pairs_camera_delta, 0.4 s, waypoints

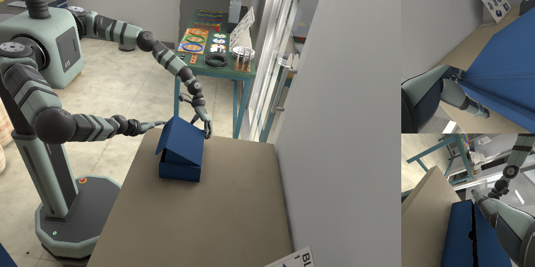R -195 25 1111, 36 71 60, 47 -70 54, 25, tips 47 87 63, 22 121 81, 4 128 87, -13 123 81. L -14 -6 1192, -34 90 27, -80 -43 42, 81, tips 13 10 103, 17 -91 104, 3 -90 106, -10 -90 102. Base. Camera 1628, 9 -78 -62

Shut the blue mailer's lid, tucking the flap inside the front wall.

R: position x=+2 y=+1 z=+1 rotation rx=+0.2 ry=+0.4 rz=+1.2 grip=-1 thumb thumb_x=+0 thumb_y=+0 thumb_z=+0 index index_x=+1 index_y=+0 index_z=+0 middle middle_x=-1 middle_y=-1 middle_z=+2 ring ring_x=-3 ring_y=-2 ring_z=+3 | L: position x=+0 y=+0 z=+0 rotation rx=+0.0 ry=+0.0 rz=+0.1 thumb thumb_x=+0 thumb_y=-1 thumb_z=+0 index index_x=+0 index_y=+2 index_z=+1 middle middle_x=+0 middle_y=+0 middle_z=+0 ring ring_x=+0 ring_y=+1 ring_z=+0 | base forward=+0 left=+0 turn_left=+0.0
